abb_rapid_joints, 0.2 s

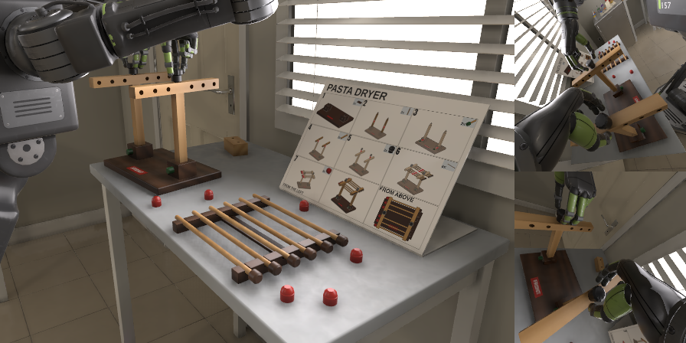R joints 111 45 -85 128 83 -75 57, 393 -76 298, 0 0 -100, 87 50 0, 43, tips 15 18 124, 23 76 125, 6 75 125, -10 40 63, -22 40 56. L joints 102 53 -82 102 124 -77 -39, 422 151 297, 0 1 -100, 1 100 1, 42, tips 15 -18 124, 24 -75 126, 6 -76 125, -10 -41 62, -22 -39 57. Torso joints 470. Base. Camera -297 -926 401, 72 61 -33, 65 -76 0
T_ROB_R: MoveAbsJ [111.0,44.9,-85.2,127.7,83.2,-75.0,57.4], vmax, fine, tool0;
T_ROB_R: g_MoveTo 42.6;
T_ROB_R: Set_thumb [15.3,17.8,124.2];
T_ROB_R: Set_index [23.5,75.6,125.1];
T_ROB_R: Set_middle [6.1,75.4,125.0];
T_ROB_R: Set_ring [-10.0,40.5,63.1];
T_ROB_R: Set_little [-22.1,40.2,55.9];
T_ROB_L: MoveAbsJ [102.0,52.8,-82.3,101.7,123.9,-76.5,-39.1], vmax, fine, tool0;
T_ROB_L: g_MoveTo 42.2;
T_ROB_L: Set_thumb [15.1,-18.3,124.1];
T_ROB_L: Set_index [23.5,-75.3,125.6];
T_ROB_L: Set_middle [6.1,-75.7,125.0];
T_ROB_L: Set_ring [-10.0,-40.6,62.5];
T_ROB_L: Set_little [-22.0,-39.1,56.5];
Set_torso [469.9];
Set_base [0.0,0.0,0.0];

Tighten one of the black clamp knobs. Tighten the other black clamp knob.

T_ROB_R: MoveAbsJ [105.3,48.6,-81.6,122.0,95.4,-66.9,23.3], vmax, fine, tool0;
T_ROB_R: g_MoveTo 42.3;
T_ROB_R: Set_thumb [15.4,18.0,124.2];
T_ROB_R: Set_index [23.4,75.7,124.8];
T_ROB_R: Set_middle [6.1,75.1,125.1];
T_ROB_R: Set_ring [-10.0,40.5,65.1];
T_ROB_R: Set_little [-22.2,40.7,56.3];
T_ROB_L: MoveAbsJ [107.9,57.9,-87.7,111.9,112.5,-66.0,-11.2], vmax, fine, tool0;
T_ROB_L: g_MoveTo 42.6;
T_ROB_L: Set_thumb [15.2,-17.9,124.2];
T_ROB_L: Set_index [23.3,-75.4,125.6];
T_ROB_L: Set_middle [6.0,-75.9,125.1];
T_ROB_L: Set_ring [-10.0,-40.6,63.7];
T_ROB_L: Set_little [-21.0,-39.2,58.0];
Set_base [0.0,0.1,0.0];
